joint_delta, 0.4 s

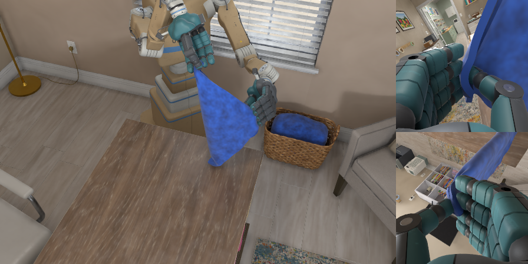R joints 99 33 65 31 -116 -128, 727 -233 1303, 66 10 -74, -63 61 -48, 0, tips 0 -26 177, 43 0 182, 14 0 182, -14 0 182, -43 0 182. L joints 67 7 58 64 -38 22, 872 -56 1090, 70 -71 0, -64 -64 -42, 0, tips 0 18 181, 43 -7 184, 14 -7 184, -14 -7 184, -43 -7 184. Torso joints 367. Camera 1728 -751 2145, -61 31 -73, 45 89 0

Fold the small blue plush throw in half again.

R501500501497498501500t500515494i500493496m500493496r500493496l500493496 L499500499500500499500t500473487i500511495m500511495r500511495l500511495
